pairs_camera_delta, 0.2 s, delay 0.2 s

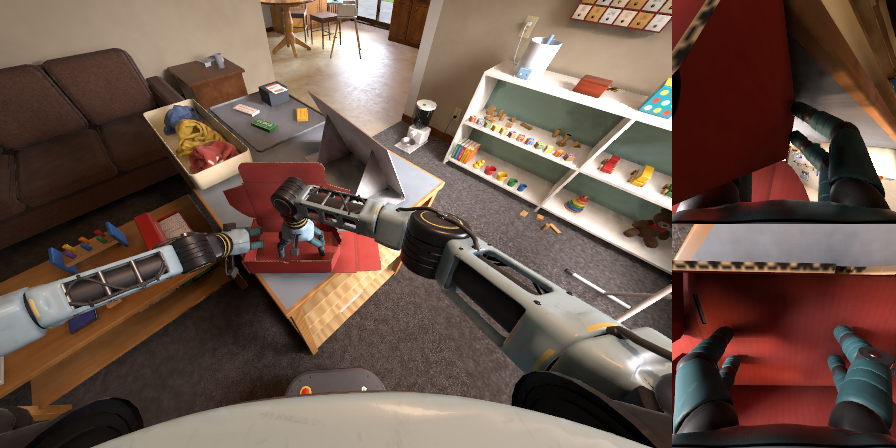R -101 73 674, 0 60 80, -100 3 -2, 105, tips 19 -61 131, 19 60 131, -19 60 131, -19 -60 131. L -243 34 675, 23 -12 96, -97 0 24, 8, tips 19 15 130, 19 -9 129, -19 -9 131, -19 14 131. Base. Head -3 53. Camera 1415, 0 -61 -80

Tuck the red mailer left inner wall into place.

R: position x=+1 y=+5 z=+7 rotation rx=+0.0 ry=+0.0 rz=+0.1 grip=-1 thumb thumb_x=+0 thumb_y=+0 thumb_z=+0 index index_x=+0 index_y=+0 index_z=+0 middle middle_x=+0 middle_y=+0 middle_z=+0 ring ring_x=+0 ring_y=+0 ring_z=+0 | L: position x=-2 y=-3 z=-23 rotation rx=+7.8 ry=-9.4 rz=-1.2 grip=-1 thumb thumb_x=+0 thumb_y=-1 thumb_z=+0 index index_x=+0 index_y=+0 index_z=+0 middle middle_x=+0 middle_y=+5 middle_z=-2 ring ring_x=+0 ring_y=-4 ring_z=-1 | base forward=+0 left=+0 turn_left=+0.0
